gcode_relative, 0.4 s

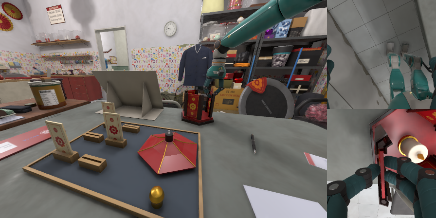R 388 -666 142, 6 2 -100, 79 61 6, 2, tips 0 -10 146, 12 10 146, -12 9 147. L 426 237 332, 0 0 -100, 0 -100 0, 126, tips 0 75 145, 12 -74 147, -12 -74 147. Base. Head -46 20. Camera 168 -67 271, 66 -67 -34, -72 -70 0

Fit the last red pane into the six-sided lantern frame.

T1 G91 G1 X0.0 Y0.0 Z0.0 A0.0 B0.0 C0.0 S24.4
T1 M100 (thumb) 0.0 -11.3 0.2
T1 M100 (index) 0.0 10.1 0.1
T1 M100 (middle) 0.0 11.3 0.1
